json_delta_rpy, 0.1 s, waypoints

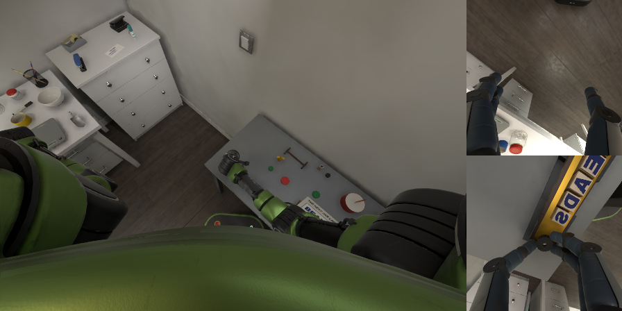R 426 35 68, 0 0 -100, -99 13 0, 20, tips 0 -20 146, 12 17 147, -12 16 146. L 251 741 262, 0 0 -100, -100 0 0, 126, tips 0 75 145, 12 -74 147, -12 -74 147. Base. Camera 91 7 1029, 39 3 -92, 8 -100 0

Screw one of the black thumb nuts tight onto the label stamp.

{"right": {"position": {"x": 0.0, "y": -0.1, "z": -0.2}, "rotation": {"roll": 0.5, "pitch": -0.3, "yaw": -19.5}, "grip": 0.02, "thumb": {"thumb_x": 0.0, "thumb_y": 11.0, "thumb_z": -4.0}, "index": {"index_x": 0.0, "index_y": -10.0, "index_z": -4.0}, "middle": {"middle_x": 0.0, "middle_y": -9.0, "middle_z": -3.0}}, "left": {"position": {"x": 0.1, "y": -0.1, "z": 0.0}, "rotation": {"roll": 0.1, "pitch": 0.0, "yaw": 0.0}}, "base": {"forward": 0.0, "left": -0.2, "turn_left": 0.1}}
